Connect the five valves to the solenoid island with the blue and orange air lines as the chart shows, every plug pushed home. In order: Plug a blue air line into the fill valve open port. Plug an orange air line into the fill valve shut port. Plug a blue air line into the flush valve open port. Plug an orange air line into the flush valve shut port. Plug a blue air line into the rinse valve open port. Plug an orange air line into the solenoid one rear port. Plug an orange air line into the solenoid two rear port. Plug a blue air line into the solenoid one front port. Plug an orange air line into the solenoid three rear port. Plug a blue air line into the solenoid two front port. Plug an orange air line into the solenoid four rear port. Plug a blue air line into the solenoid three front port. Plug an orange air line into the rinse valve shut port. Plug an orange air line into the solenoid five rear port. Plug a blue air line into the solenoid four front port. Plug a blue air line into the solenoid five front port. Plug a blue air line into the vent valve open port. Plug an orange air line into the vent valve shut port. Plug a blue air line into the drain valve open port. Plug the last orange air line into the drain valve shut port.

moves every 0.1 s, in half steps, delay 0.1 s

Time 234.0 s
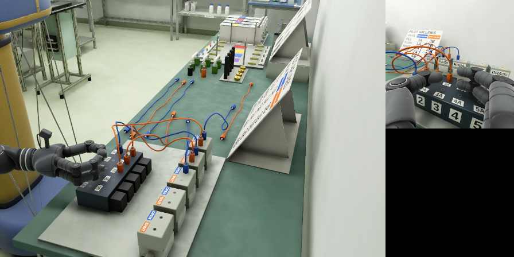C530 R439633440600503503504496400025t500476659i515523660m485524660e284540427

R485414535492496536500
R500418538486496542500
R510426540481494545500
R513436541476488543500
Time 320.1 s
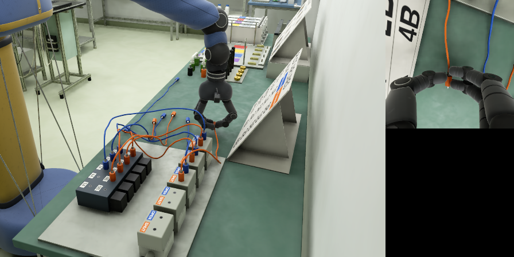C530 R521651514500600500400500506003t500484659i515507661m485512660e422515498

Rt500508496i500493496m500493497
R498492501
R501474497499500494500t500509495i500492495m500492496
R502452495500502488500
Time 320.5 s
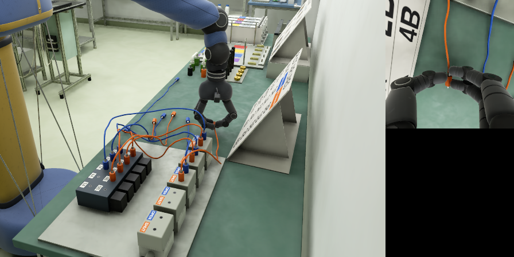C530 R521649514502600499400502506003t500484659i515507661m485512661e421513496

R502428492503512480500t500510494i500491495m500491495
R505410488504524475500
R506396478508536473500t500511494m500490495
R507392471513546470500t500512493i500490494
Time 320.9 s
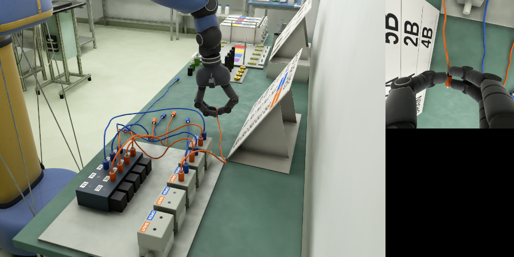C530 R523631510519598500404518523003t500484659i515506661m485512660e410504479

R504396461519556472500e427480412
R500400450522562474500t500513492i500489493m500489494
R500410441526564477500
R497418431531568478500
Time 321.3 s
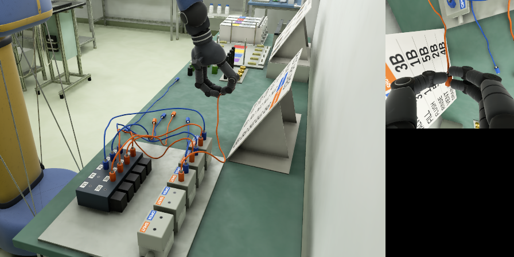C530 R524610500538592501429529564003t500484659i515506661m485512661e392500460

R495428428535570481500t500514492i500488493m500488494
R493432424539570483500e430520442
R491438425542570484500t500515491i500488492m500487493e431518449
R488440424543570483500
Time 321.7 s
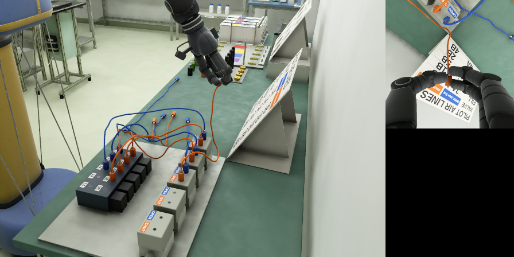C530 R523595483551586502476512596002t500484659i515506661m485512661e376503447

R484446424548568483500t500516490i500487491m500486492
R484448420549568482500
R479458420554568482500t500517490i500486491m500485492
R478464421557566483500e422536461
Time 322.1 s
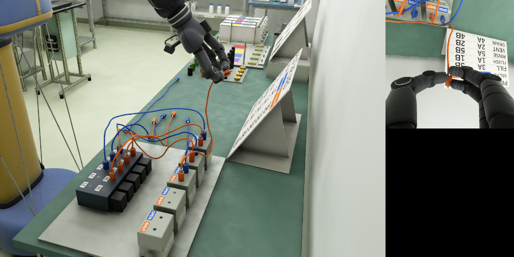C530 R520585466563578502526476593002t500484659i515506661m485512661e359510437

R474470419558562482500t500518488i500485490m500484491e425534466
R472474420560560481500
R466486421563558482500
R463488420567558482500
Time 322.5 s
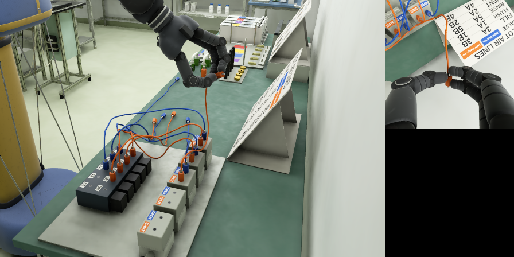C530 R514580448574567503556436553002t500484659i515506661m485512661e341517430

R454494425569554481500
R447498431568550479500e402538478
R434504438570548478500e398528480
R427508446572544477500
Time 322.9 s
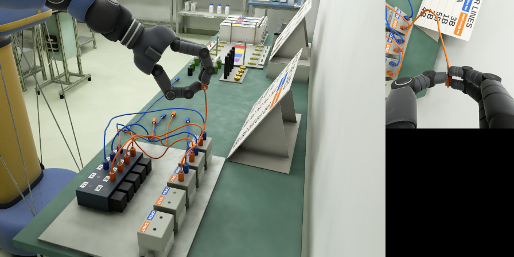C530 R503579432584554503554417491002t500484659i515506661m485512661e321524426

R418516458574538478500
R411522466574536478500
R406528474574532478500
R403534480574528478500
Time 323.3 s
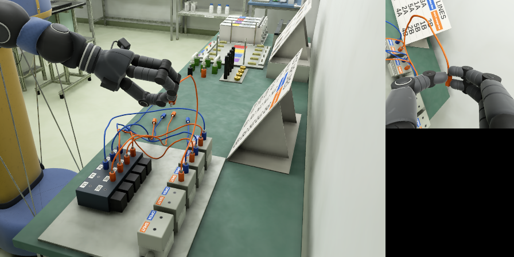C530 R485583424592539503531431435002t500484659i515506661m485512661e297527424

R403542485572522477500
R402550487567518477500
R403560489564514479500
R403570494561512478500
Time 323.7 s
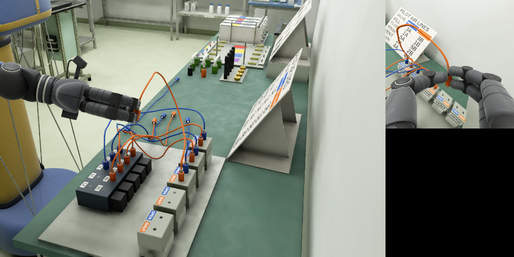C530 R464593420597522504511470405002t500484659i515506661m485512661e281526425

R407582496550508479500e482522505
R415594498539504479500e498538505
R434600500523502479500e520562507
R457608505508500482500
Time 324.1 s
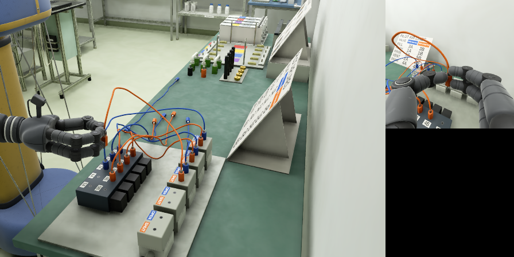C530 R447611419600507504504498400002t500484659i515506661m485512661e279531426

R489598506500500487500
R511584508498500492500
R515558508500500496500
R507536505
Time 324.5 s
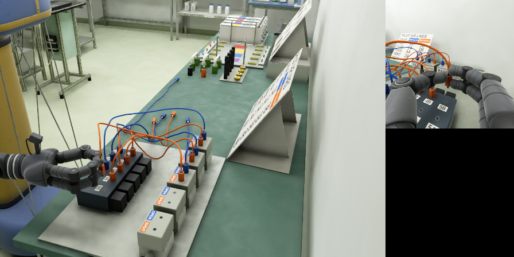C530 R447629419600501505505498400002t500484659i515506661m485512661e286547429

R502516504
R500506504
R500504504
hold
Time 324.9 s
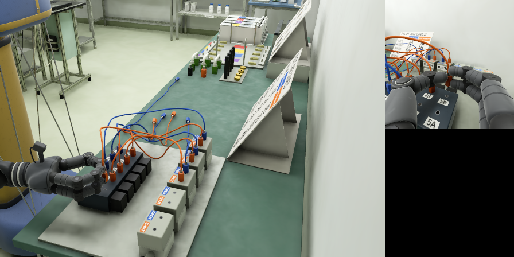C530 R447632419600500504504498400002t500484659i515506661m485512661e287549429

hold
hold
R499496503
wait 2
R491510505495500498500
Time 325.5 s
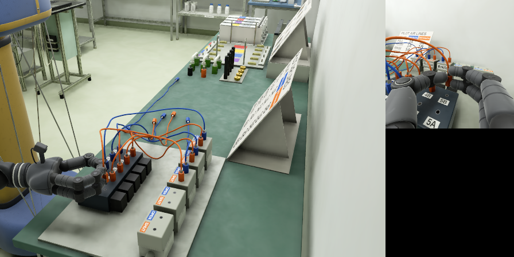C530 R448632419600501504504498400002t500484659i515506661m485512661e288550429

R486522508492500498500
R492520507495500498500
R501508502
R507502501
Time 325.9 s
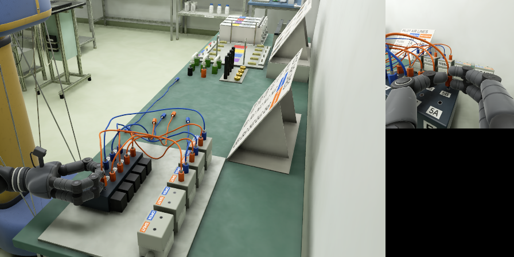C530 R446636420600500504504494400002t500484659i515506661m485512661e289553430

R506502503
R502502504
R499506503
R499506503
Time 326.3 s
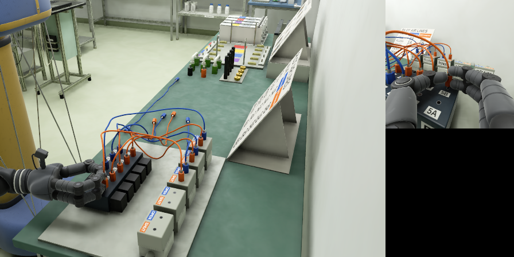C530 R447637420600500504504494400002t500484659i515506661m485512661e289554431

R497508504e513510502
hold
hold
hold
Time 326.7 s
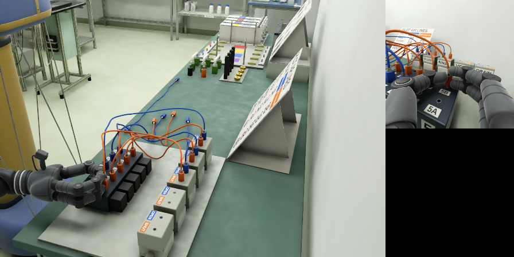C530 R447638420600500504504494400002t500484659i515506661m485512661e290554430

R496510502
R496516502
R496520502
R496524500
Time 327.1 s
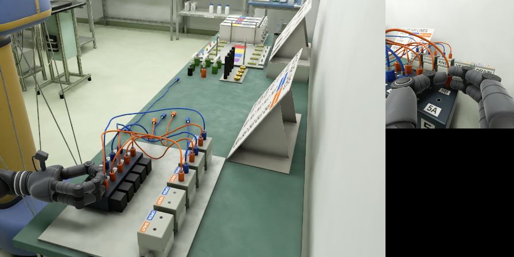C530 R447639420600499504504494400002t500484659i515506661m485512661e291555431

hold
R496516500
R496510502
R496504502
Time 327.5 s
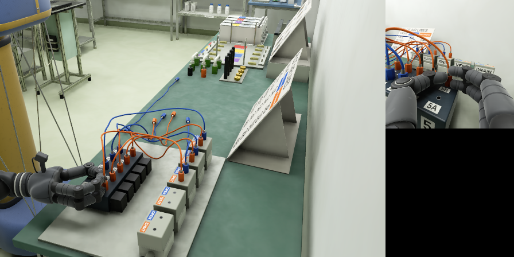C530 R447639420600499504504494400002t500484659i515506661m485511661e291555431

R497502504
R497500504
R497498504
hold
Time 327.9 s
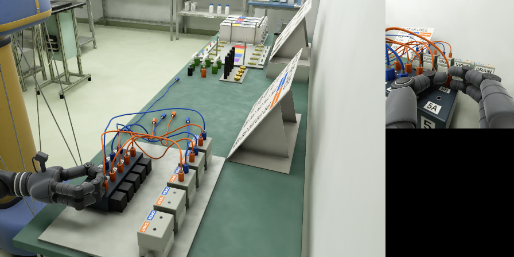C530 R447639420600500504504494400002t500484659i515506661m485511661e290554431

hold
Rt500517489i500487491m500486491
R497496504t500507495i500499496m500496496
Rt500496500i500512499m500507499
Rt500492499i500516499m500511499
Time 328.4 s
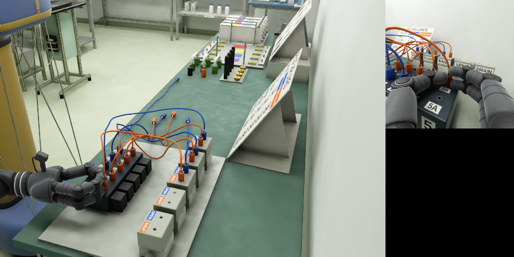C530 R447639420600500504504494400004t500484658i515509660m485513660e290554431

R497496504t500490500i500515500m500511500
R497496504t500494500i500508500m500510500
R496494505t500498500m500506500
R490494503
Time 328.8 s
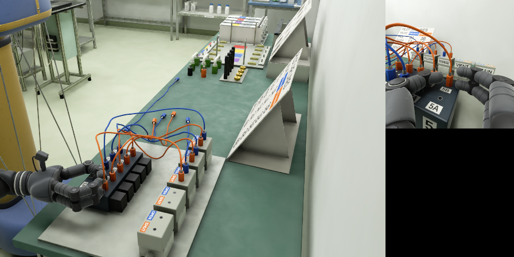C530 R446639420600500504504494400026t500475658i515523660m485525660e290554430

R476490502m500499500
R461484503m500497500
R440474503
R429462507498500501500
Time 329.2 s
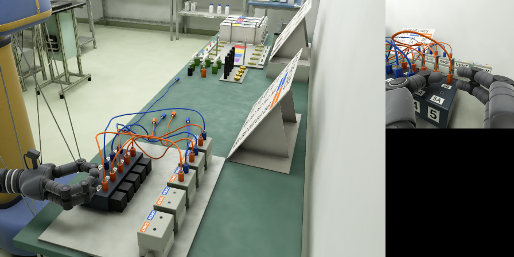C530 R438636420600500504504494400025t500476658i515523659m485523660e284549429

R439442522500500512500
R461422537501500522500
R481412549500498534500
R497408557497496540500
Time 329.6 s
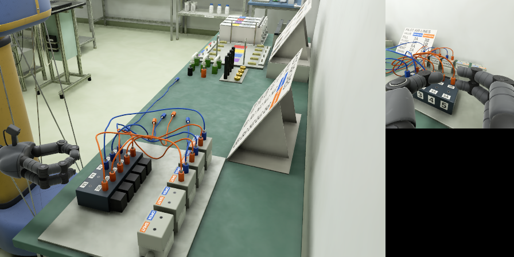C530 R429623427599515503504495400025t500476658i515523659m485523660e271526426

R506416561490496544500
R508432564485494547500
R509446566481490545500
R511458567478486544500
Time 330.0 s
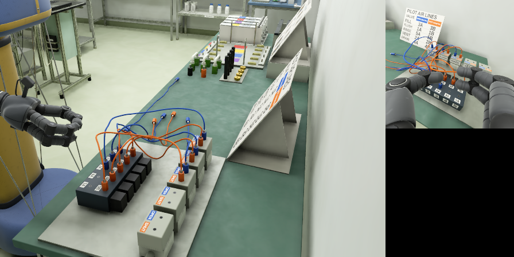C530 R431609440589545503510488401025t500476658i515523659m485523660e263508427

R511466567476484543500
R511474567473480542500
R513478566473478542500
R515484565473474542500
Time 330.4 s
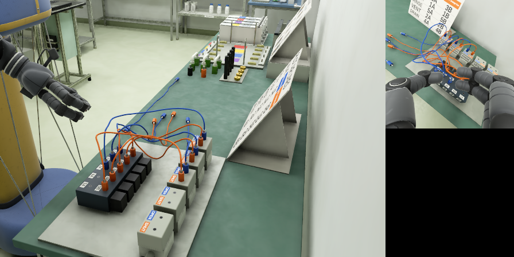C530 R433605453572569503528475407025t500476658i515523659m485523660e268512426

R516486567473470542500e604564487
R515490569475470541500e630566493
R517490573476468543500e653560496
R518494575480468543500e665556506
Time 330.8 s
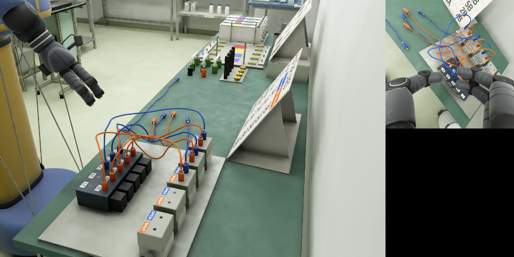C530 R435603467550587502555471422025t500476658i515523659m485523660e292525424

R515496560485474535500
R510498543490482524500
R506498531493488517500
R505498529495490516500
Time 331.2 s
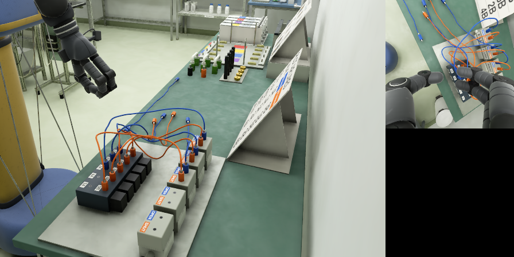C530 R436604476533594502571476434025t500476658i515523659m485523660e314530426

R508498532496490514500e558488507
R508500532496490514500e555464504
R507498530496488514500e556452506
R507500533496488514500e557450508
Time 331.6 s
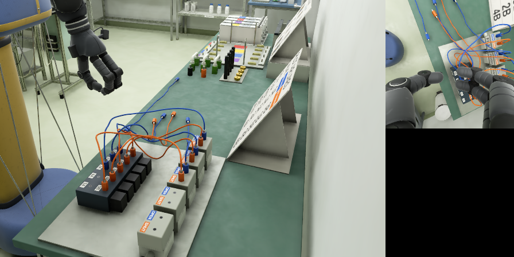C530 R438604482523597501579482441025t500476658i515523659m485523660e326525427

R505502538495488516500e566446512
R506504545496486518500e573450517
R507504546498484517500e575446521
R507506546498484517500
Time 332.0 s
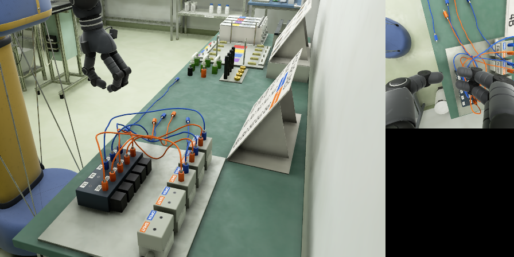C530 R439606490511599501586491450025t500476658i515523659m485523660e341513430

R511514567498480517500
R514532597498474517500
R516556605497472511500
R512576594497476504500
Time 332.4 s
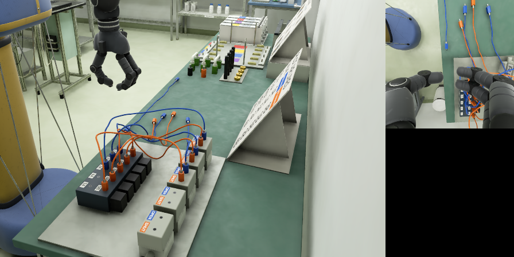C530 R442613507500600500594500466025t500476658i515523659m485523660e362512439

R506594570500482500500
R503600548502488499500
R501594531e547448527
R499582519e552408529
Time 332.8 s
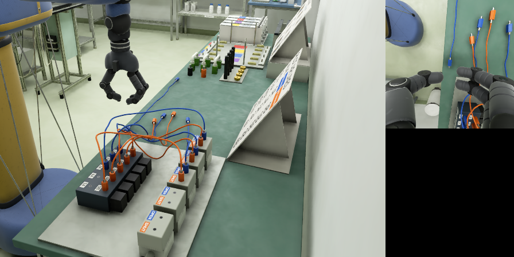C530 R444633519499600500597501475025t500476658i515523659m485523660e373518445

R501564511
R497544504
R499518498
R497512499
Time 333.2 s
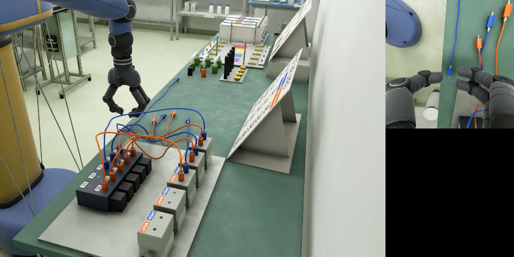C530 R444644520500600500597500475025t500476658i515523659m485523660e378512448

R496506502
R499502503
hold
hold
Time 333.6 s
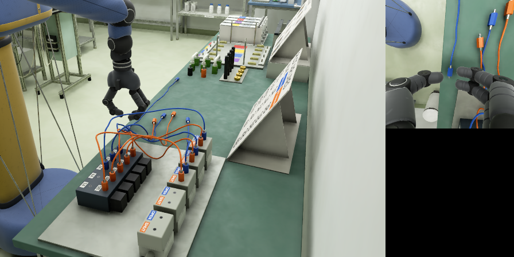C530 R444645519500600500597500475025t500476658i515523659m485523660e378513448

hold
hold
R498516501500502500500
R501534502500504500500t500502499i500498500m500498500
R501540502500504500500t500501500
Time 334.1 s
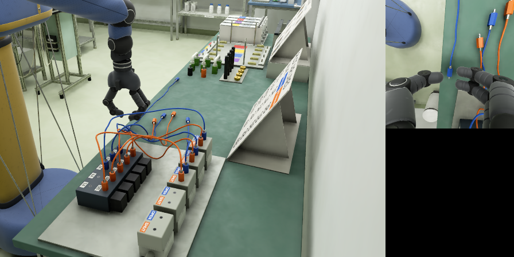C530 R444648519500600500596500474025t500476658i515523659m485523660e378516448

R501536502499504498500t500503499
R498528501t500499501i500501501m500500501
R496520502t500500501i500500501
R496512502
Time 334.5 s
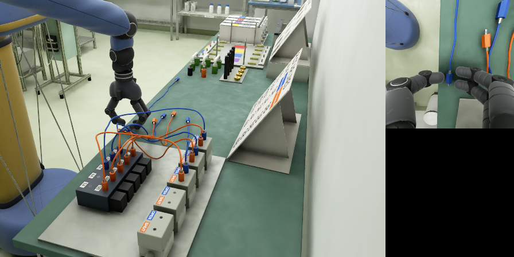C530 R445655519500600500596500472022t500477658i515522660m485521660e379520449

R499504503
R499500503
R499498503t500504500i500496500m500495500
Rt500505500i500495500
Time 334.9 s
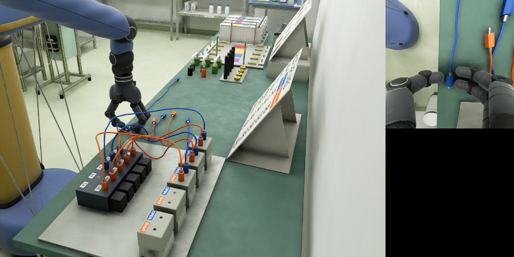C530 R444657519500600500596500472022t500477659i515521660m485522660e379521449

Rt500505500i500495500m500494500
Rt500504500i500495500m500494500
Rt500503500i500495500m500494500
Rt500503500i500495500m500494500
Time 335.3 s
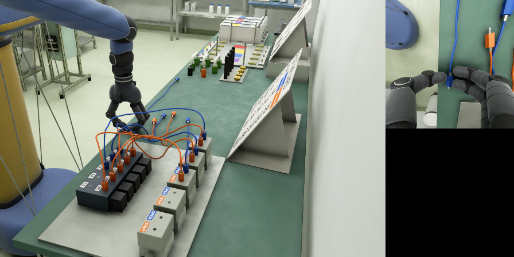C530 R444657519500600500596500472009t500483659i515515660m485514661e379521449

Rt500499500i500495500m500499500
Ri500495499m500500499
Rt500503498i500498499m500496498
hold
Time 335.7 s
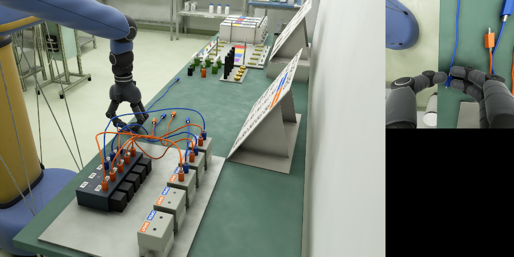C530 R444657519500600500596500472006t500483659i515509660m485513661e379521449

Rt500504498
R499492503t500504498i500498499m500496498
R499484503t500505498m500495498
R499476503i500497498e498482496
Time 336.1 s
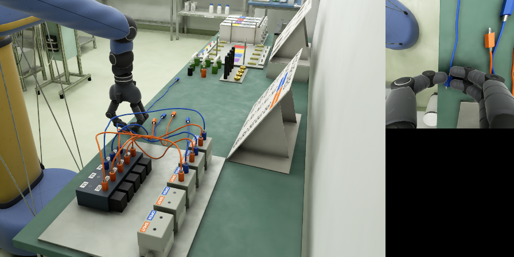C530 R445656519500600500596500472004t500484659i515510660m485512661e378520449

R498470501t500506497m500494497e499482498
R497474504
R497482504
R498488501t500507496i500496498m500492496
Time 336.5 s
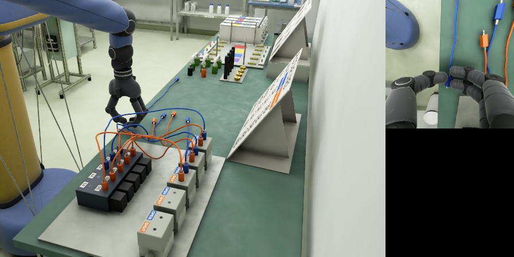C530 R444652520501600500596499472004t500484659i515509659m485512661e378517449

hold
R499496503
Rt500509495i500495498m500491496
hold
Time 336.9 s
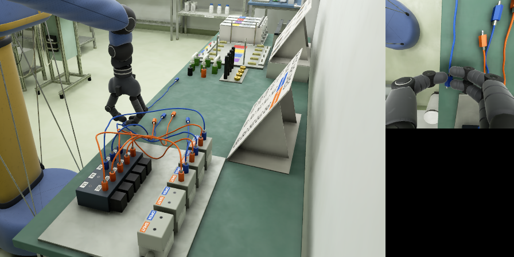C530 R444651519500600500596500472003t500484659i515508659m485512661e378517448

hold
Rt500511494i500494497m500490495
R498496501
R498478496t500512493i500493496m500489494
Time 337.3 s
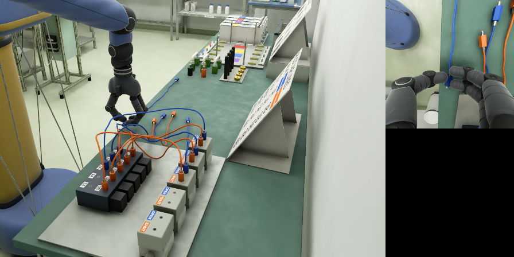C530 R444651519500600500596500472003t500485659i515508660m485512661e378517448

R498456492499500498500
R497430486501500497500i500493496m500487494e473466480
R493414479502502495500t500513492i500492495e461454471
R493398465502504492500
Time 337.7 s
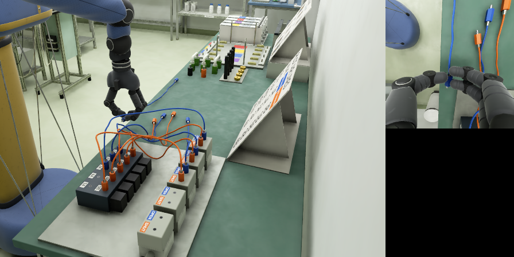C530 R444640516502600500596498471002t500485659i515507659m485512661e372509444

R490394456501508490500t500514491m500486493
R488404436503514485500
R486418419505520479500t500515491i500491495m500485492e375472443
R482436408508528477500e357478441
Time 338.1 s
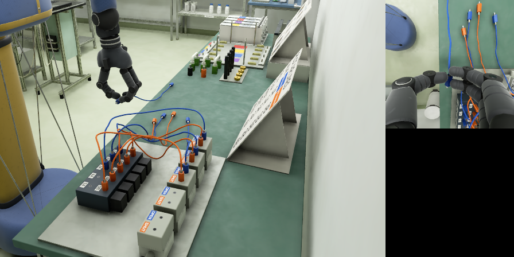C530 R442620505513599501592489464002t500485659i515507659m485512661e351501434

R481450403511532474500t500516490i500490494e346496447
R482464405512536473500e346516456
R482472408515538474500t500517489i500490494m500483491e347528465
R483478409519538472500
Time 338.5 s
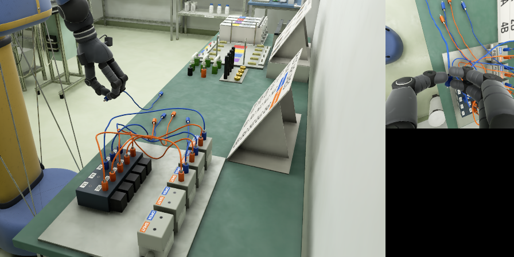C530 R439610484532595504577476441002t500485660i515507659m485512661e319502425

R483482409522540470500t500518488i500489493
R480488413526540468500
R483490414531540465500t500519487i500488492m500482489
R482496417535540460500
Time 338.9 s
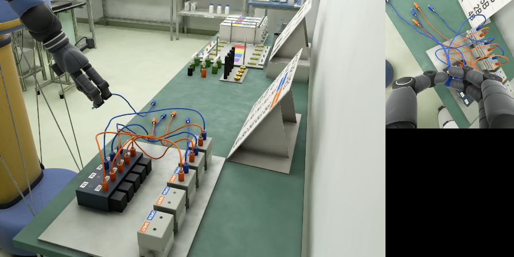C530 R436607465553585507551475418001t500485660i515506659m485512662e287509423

R483502418536536458500e364526517
R483506423537530455500e385522519
R483512427536524453500e415514519
R484516433531518452500e448508513
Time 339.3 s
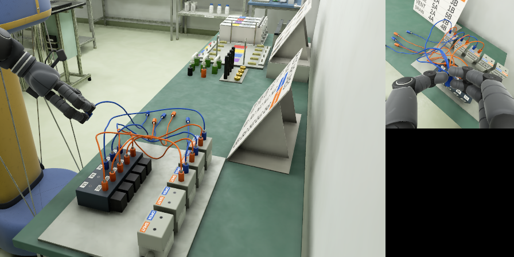C530 R434607448577563510522489403001t500486660i515506659m485512662e264513427

R484524441524512453500
R483532448518506454500
R482540455511502458500
R483550464506500460500
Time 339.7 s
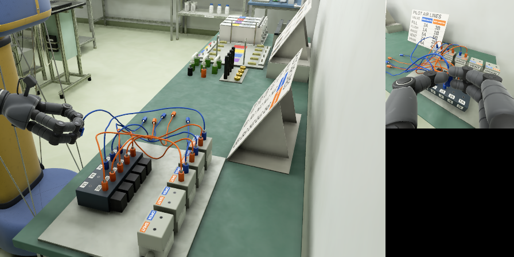C530 R431612435593534512513499401001t500486660i515506659m485512662e264515427

R485556476501500463500e605540484
R493568490501500468500
R501572502501500472500
R522562511499500478500
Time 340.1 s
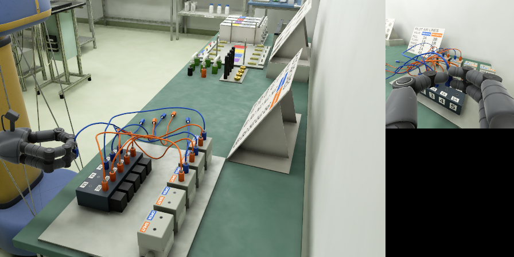C530 R429625429598512513513498401001t500486660i515506659m485512662e285524424

R548538517500500484500e586576508
R552516517501502490500e555558509
R536506512e529540507
R523498508e516526505
